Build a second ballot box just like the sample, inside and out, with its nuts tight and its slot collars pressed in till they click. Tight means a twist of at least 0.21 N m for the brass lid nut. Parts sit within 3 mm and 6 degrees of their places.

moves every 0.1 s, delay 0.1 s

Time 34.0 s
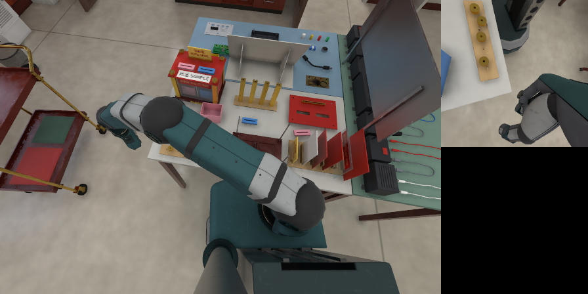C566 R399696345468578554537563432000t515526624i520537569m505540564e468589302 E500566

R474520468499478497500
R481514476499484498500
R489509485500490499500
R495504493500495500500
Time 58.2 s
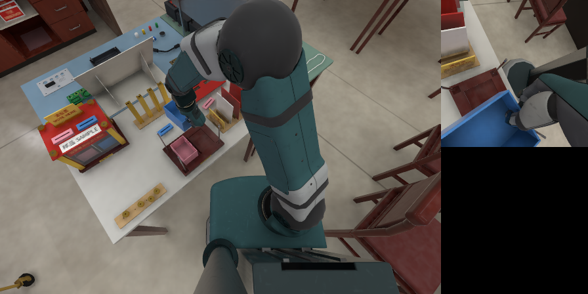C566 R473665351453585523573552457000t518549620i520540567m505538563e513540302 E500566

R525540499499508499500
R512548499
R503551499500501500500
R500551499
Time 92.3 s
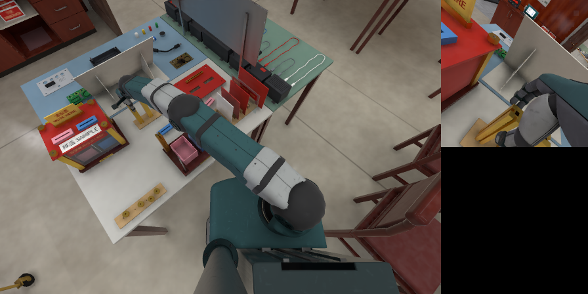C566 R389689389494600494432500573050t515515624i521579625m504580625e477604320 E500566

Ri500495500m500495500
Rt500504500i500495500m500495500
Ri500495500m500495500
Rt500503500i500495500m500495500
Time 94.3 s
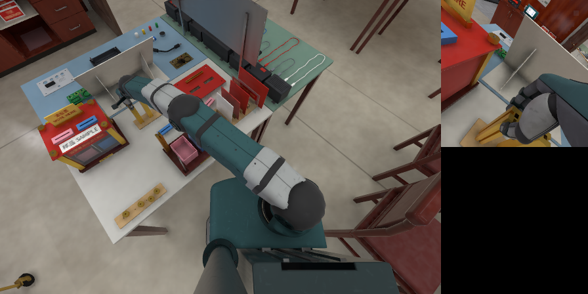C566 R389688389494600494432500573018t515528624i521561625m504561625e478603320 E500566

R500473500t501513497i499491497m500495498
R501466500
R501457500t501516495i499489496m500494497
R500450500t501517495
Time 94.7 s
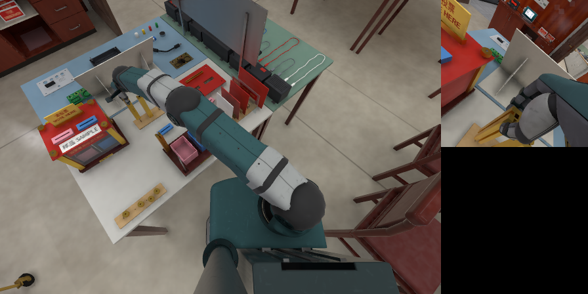C566 R389676389493600494432500573019t515528624i521561625m504561625e478596320 E500566

R500447499
R501445500
R506446501
R513449502500501500500
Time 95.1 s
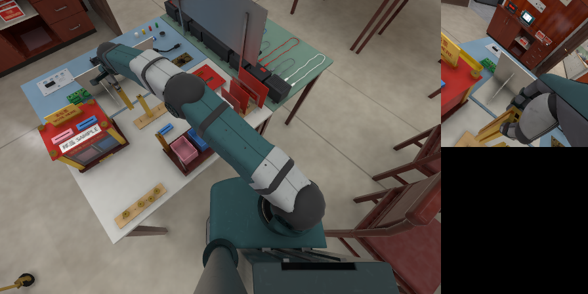C566 R390650389493600495432499573018t515528624i520561625m504561625e482581317 E500566

R526458503500503500500
R539468505500505500500
R548480505499506500500
R553491504499506499500
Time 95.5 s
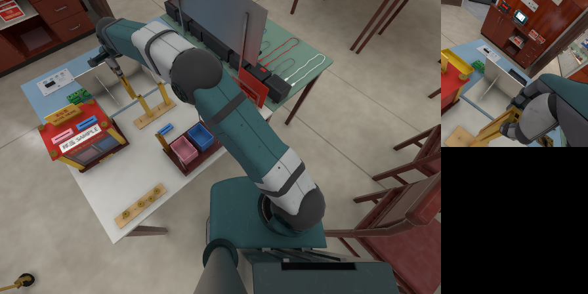C566 R405636391492600495437499577019t515528624i520561625m504562625e492563314 E500566

R554497502500506499500
R554499501500506500500
R555500500500507499500
R556500498499507499500
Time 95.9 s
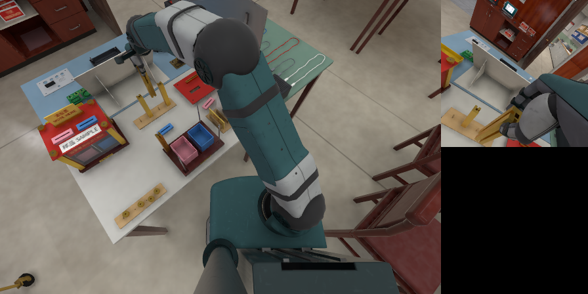C566 R428636391492600496444499583019t515528624i520561625m504562625e504549310 E500566

R555500495499507499500
R554499493500506499500
R554499491500507499500
R554500490499507499500
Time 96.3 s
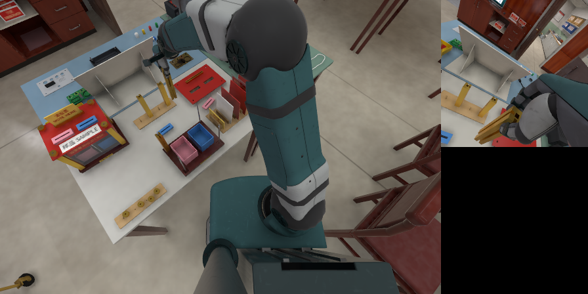C566 R452636388492600497453499588019t515528624i520561625m504562625e516539303 E500566

R551500489499507499500
R545500488500506499500
R531502491500504499500
R518505495
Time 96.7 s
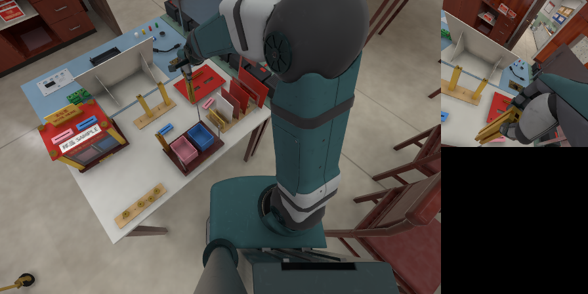C566 R469636383491600497461499592019t515528624i520561625m504562625e524534297 E500566

hold
R503501501499501500500
hold
R501499500500500500500
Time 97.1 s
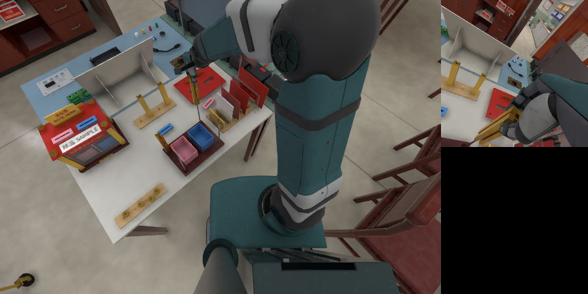C566 R472637383492600497462500593019t515528624i520561625m504562625e525534296 E500566

R500500500
R500502500
R500503500
R500504501
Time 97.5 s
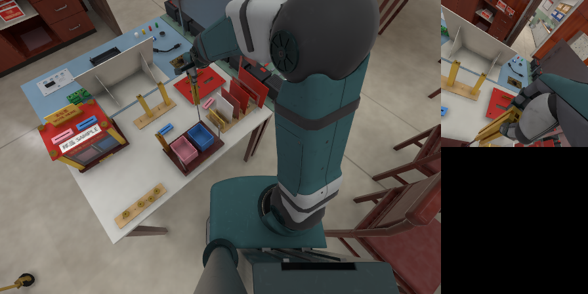C566 R472638383492600497462500593019t515528624i520561625m504562625e525534297 E500566

R500504501
hold
hold
hold
hold
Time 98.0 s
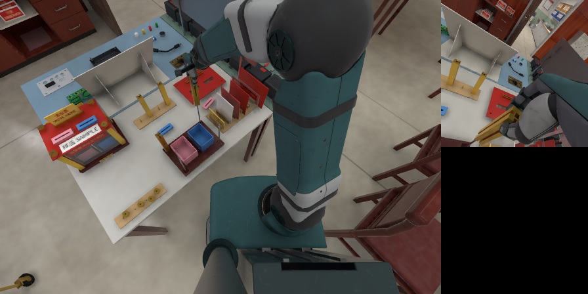C566 R472640383492600497462500593019t515528624i520561625m504562625e524534298 E500566

hold
R499498501
hold
Rt500518495i500489497m500493497
hold
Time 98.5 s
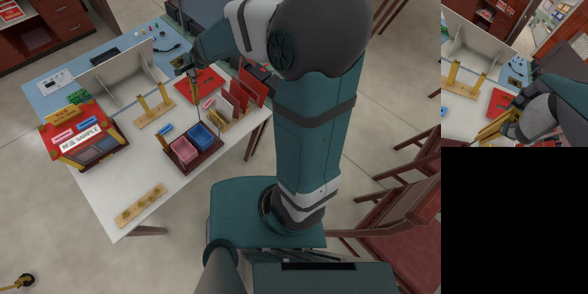C566 R471639383492600497462500593019t515528624i521561625m504562625e524534298 E500566

hold
R501500500
R501503500
R501504501
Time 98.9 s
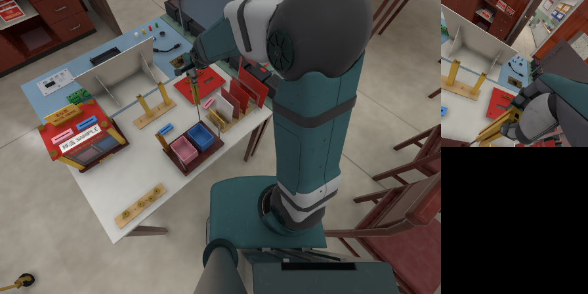C566 R472640383492600497462500593019t514527624i521561626m504562625e524535298 E500566

R501504501
R501506500
R500499500
hold
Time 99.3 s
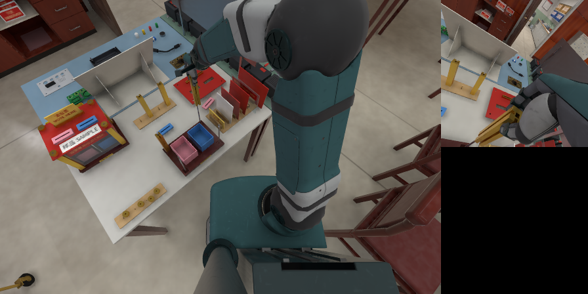C566 R472640384492600497462500593019t514527624i521561626m504562625e524535299 E500566

R500500500
hold
hold
hold
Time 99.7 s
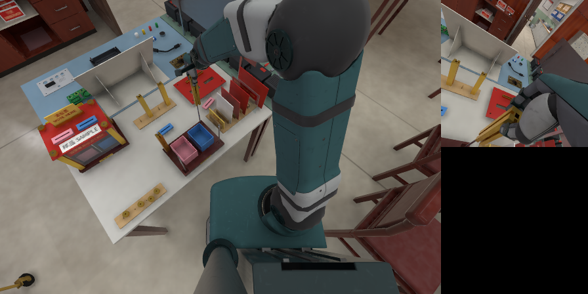C566 R472640384492600497462500593019t514527624i521561626m504562625e524535298 E500566

R498498499
R497496498
hold
hold
hold
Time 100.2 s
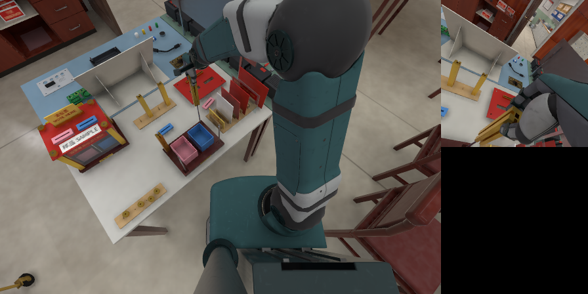C566 R471639383492600497462500592019t514527624i521561626m504562625e524534298 E500566

R500499501
R501499502
hold
hold
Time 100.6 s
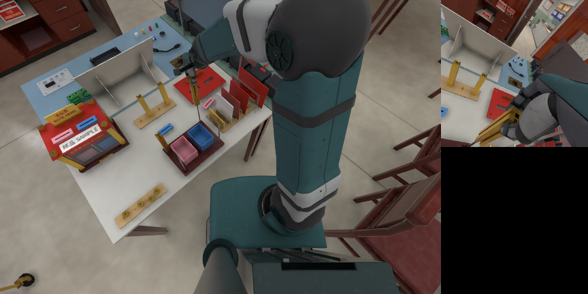C566 R471639384492600497462500592019t514527624i521561626m504562625e524535298 E500566

hold
R499499499t502518495
hold
R499499500
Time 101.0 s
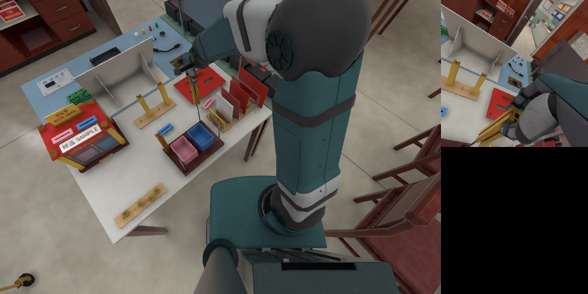C566 R471639383492600497462500592019t514527624i521561626m504562625e524535298 E500566

hold
hold
hold
R501499499
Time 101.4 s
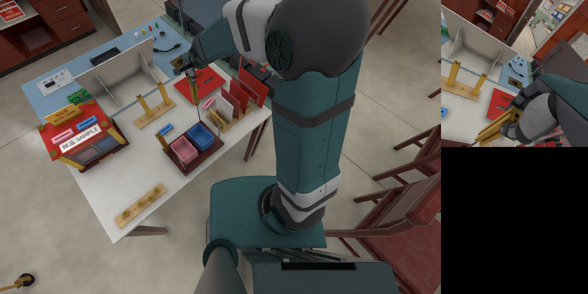C566 R471639383492600497462500592019t514527624i521561626m504562625e524535298 E500566

R502499498
hold
hold
R500500500
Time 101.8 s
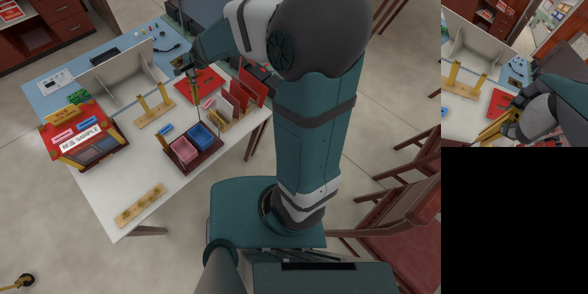C566 R471639383492600497462500592019t514527624i521561626m504562625e524534298 E500566

hold
hold
R500501501
R500504501
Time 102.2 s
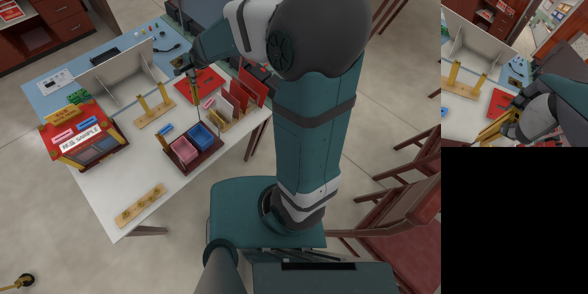C566 R471639383492600497462500592019t514527624i521561626m504562625e524534298 E500566

R500505501
R501504500
R501502500
hold
